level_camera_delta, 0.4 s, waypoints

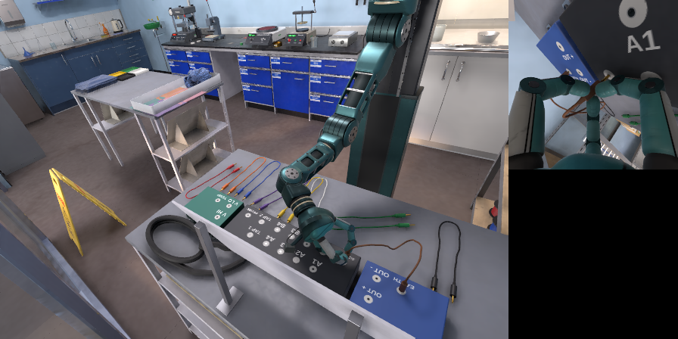R 162 599 385, 60 68 -42, 24 35 91, 11, tips 0 -14 136, 11 6 135, -13 8 136. Base. Camera 1503, -7 60 79, 99 12 0

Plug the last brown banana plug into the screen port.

R496505502505500507498t500501499i499500499m501498499 B500500500
